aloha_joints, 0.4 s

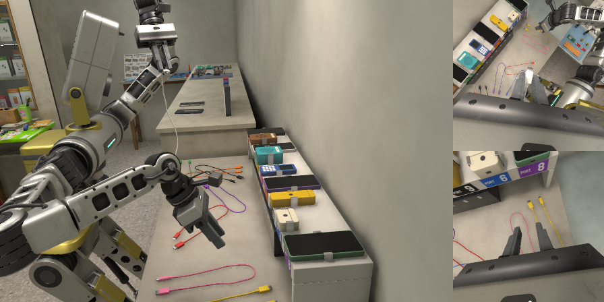R joints 112 82 -102 125 77 -74 44, 437 -331 155, 50 0 -86, 1 -100 0, 31. L joints 131 22 -58 85 123 -104 24, 302 14 497, 22 -45 -86, -89 -46 1, 15. Torso joints 329. Base. Camera 472 -953 610, -1 93 -37, 100 -1 -6
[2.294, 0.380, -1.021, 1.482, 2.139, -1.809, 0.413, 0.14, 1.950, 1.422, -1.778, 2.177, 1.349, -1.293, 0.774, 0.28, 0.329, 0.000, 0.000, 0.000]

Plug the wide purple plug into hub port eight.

[2.294, 0.380, -1.021, 1.481, 2.139, -1.809, 0.413, 0.00, 1.950, 1.422, -1.778, 2.177, 1.349, -1.293, 0.775, 0.28, 0.329, 0.000, 0.000, 0.000]
